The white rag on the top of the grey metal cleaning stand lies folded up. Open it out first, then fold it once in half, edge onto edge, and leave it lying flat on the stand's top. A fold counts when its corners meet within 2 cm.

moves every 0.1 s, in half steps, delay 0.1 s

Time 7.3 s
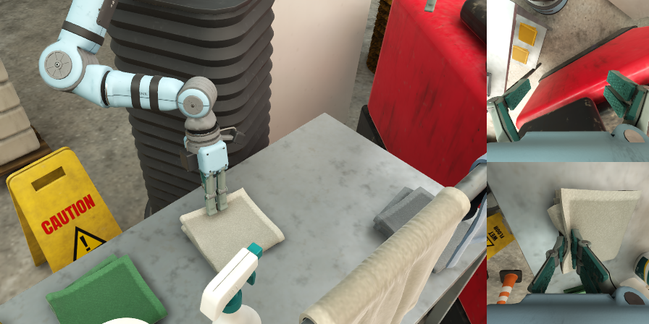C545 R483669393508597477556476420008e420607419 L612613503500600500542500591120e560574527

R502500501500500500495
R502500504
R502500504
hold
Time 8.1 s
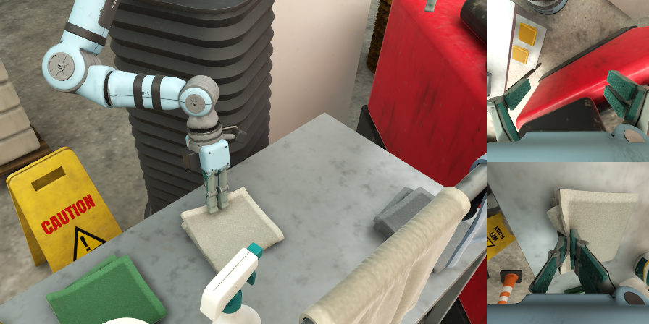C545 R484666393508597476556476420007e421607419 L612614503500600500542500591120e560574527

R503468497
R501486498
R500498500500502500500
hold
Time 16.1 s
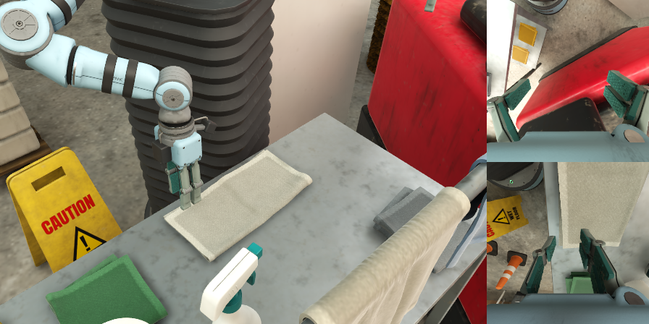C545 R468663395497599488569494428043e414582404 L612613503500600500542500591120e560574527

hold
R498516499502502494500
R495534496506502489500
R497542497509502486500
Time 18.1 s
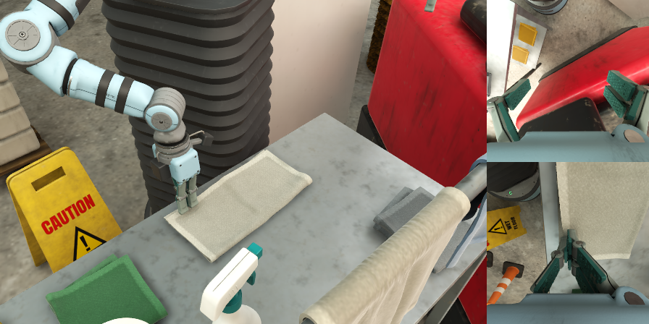C545 R469672395506600494568492427000e412588409 L612613503500600500542500591120e560574527

R504494501
R511468493498498506500
R516446487497500510500
R513456487
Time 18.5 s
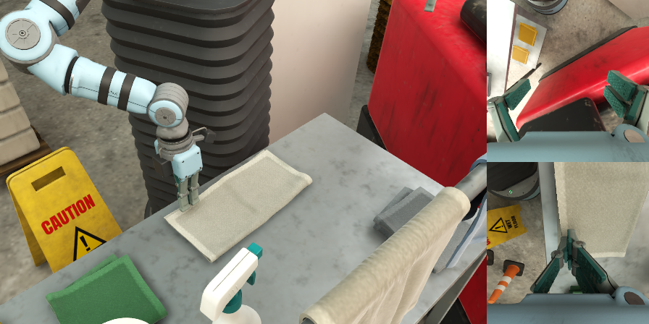C545 R471665394502600492569493427000e414586406 L612613503500600500542500591120e560574527

hold
R500496500
hold
hold
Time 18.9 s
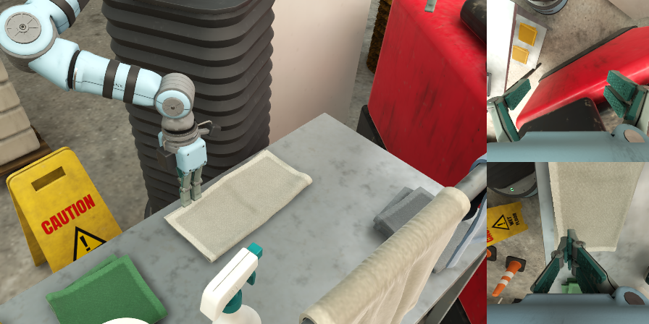C545 R471664394501600492568494427000e415584404 L612613503500600500542500591120e560574527

R494506498500502497519
R488512496501506496538
R485514496501506496500
R487516497501504496532
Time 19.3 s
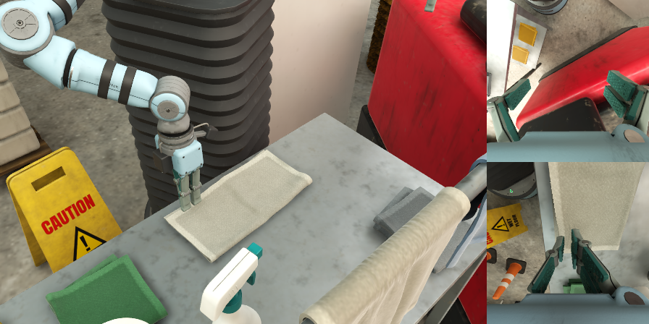C545 R469666393504600493566492425040e414581403 L612614503500600500542500591120e560574527

R490526500501502496500
R493536502501502496500
R496528502
R499514502
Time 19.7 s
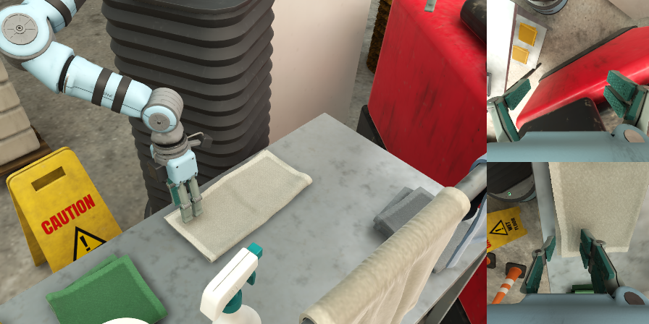C545 R468672393506600494565491424044e412586407 L612613503500600500542500591120e560574527

R502504501500498500500
R502502501500498500489
R502500501
R503500503500502500479
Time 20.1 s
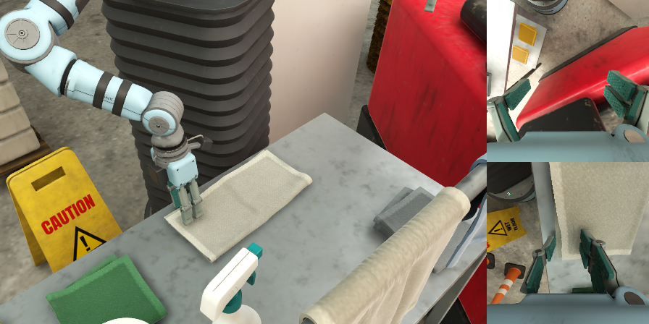C545 R468672393506600494566491425030e412588408 L612614503500600500542500591120e560574527

R503500503500500500500
R503500503500498500490
R502498501500500500490
R502498501500502500492
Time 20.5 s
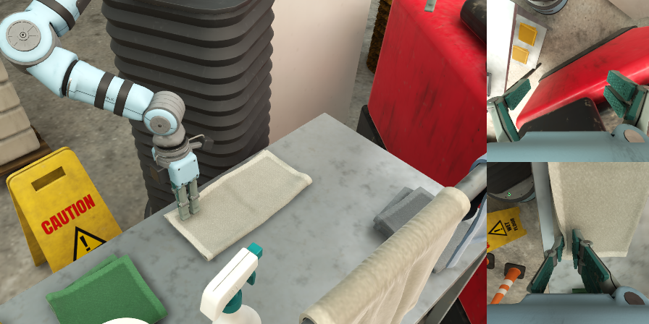C545 R469672393506600494566491425012e412588409 L612613503500600500542500591120e560574527

R500500503500500500494
R502500504
R503500503
R503500503500502500500
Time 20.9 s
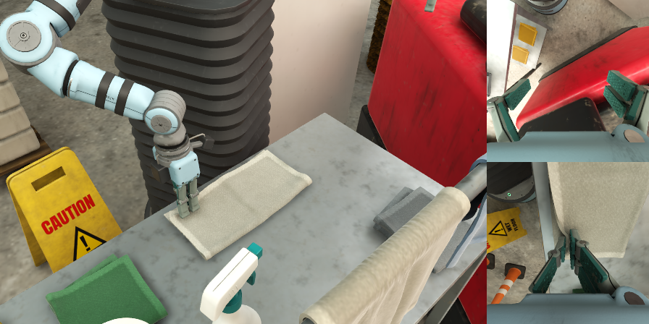C545 R469672394506600494565491425006e412589409 L612613503500600500542500591120e560574527

R502500501500500500500
R503494500499498502500
R511468493499498504500
R516446487498500509500
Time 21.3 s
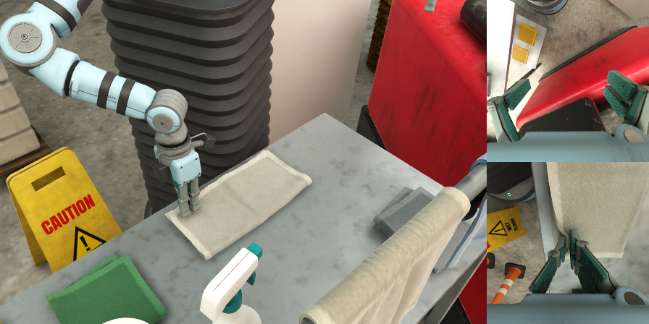C545 R470670394505600493566492425006e413588408 L612613503500600500542500591120e560574527

R512458489
R505482494
hold
hold
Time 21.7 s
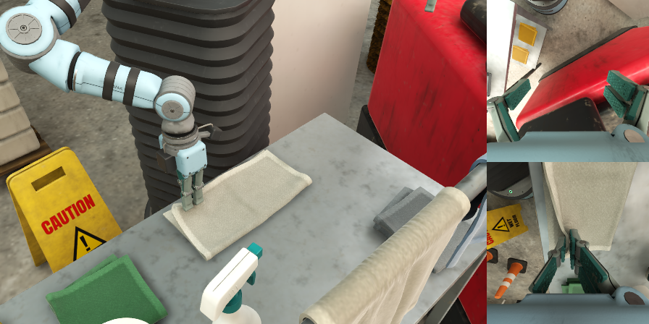C545 R472664392502600492566493425006e415584404 L612614503500600500542500591120e560574527

R516468477499500504500
R535436454498500509500
R549424439
R556430434
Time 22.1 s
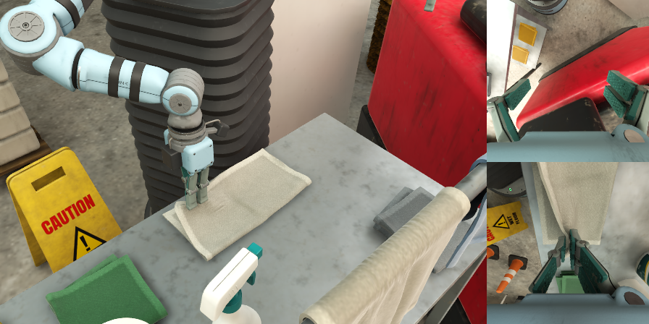C545 R479653383498600492566495425006e421583400 L612613503500600500542500591120e560575527

R562444429500500497500
R565464426498500493500
R570494423498500493500
R570522426498500493500
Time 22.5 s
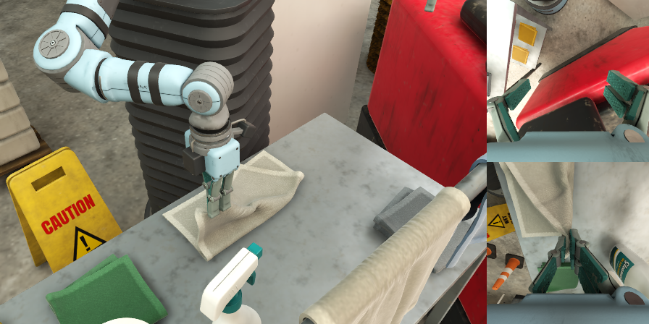C545 R492648368501600493566494425006e436594401 L612613503500600500542500591120e560575527

R567546433498500493500
R559558440
R549564449495498496500
R538564459
